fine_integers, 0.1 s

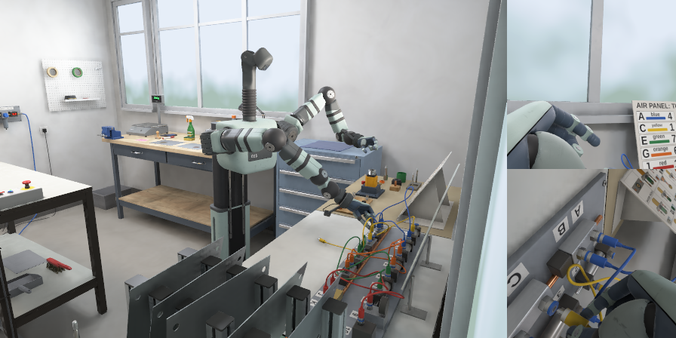R 642 111 89, 79 -16 -60, 15 99 -7, 3, tips 15 29 105, 13 51 105, 5 37 56, -8 35 50. L 447 383 319, 56 -72 -41, -81 -37 -45, 16, tips 13 -19 104, 13 -59 105, 6 -37 62, -8 -34 55. Base. Camera 1305 -1018 632, -74 62 -25, 64 77 -1
64215,11091,8929,1347,22085,-1580,263,1491,2878,10490,1295,5129,10528,544,3673,5647,-816,3453,5034,44714,38286,31859,18643,-16185,15657,1636,1268,-1914,10448,1298,-5941,10543,559,-3678,6189,-824,-3368,5509,0,0,0

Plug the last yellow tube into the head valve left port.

64795,11232,8945,1214,22020,-1787,0,1311,3469,10295,1336,4611,10434,543,3675,5728,-822,3535,4970,44683,38255,31873,18633,-16187,15664,1689,1293,-1955,10452,1291,-5921,10542,557,-3684,6205,-826,-3367,5519,8,-9,-2
